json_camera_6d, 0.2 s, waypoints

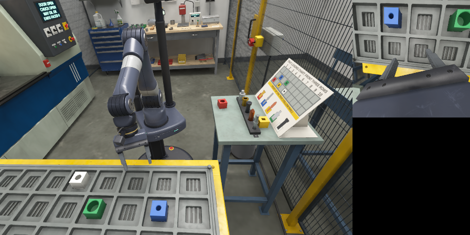R -142 170 643, 17 93 31, -95 24 -18, 78. Base. Camera 678, -8 -79 -61
{"arm": {"position": [-0.142, 0.170, 0.643], "rotation": [0.245, 0.267, -0.932, -0.954, 0.240, -0.182], "gripper": 0.078}, "base": [0.000, 0.000, 0.000]}

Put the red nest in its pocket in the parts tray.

{"arm": {"position": [-0.100, 0.148, 0.668], "rotation": [0.339, 0.249, -0.907, -0.918, 0.300, -0.260], "gripper": 0.078}, "base": [0.000, 0.000, 0.000]}
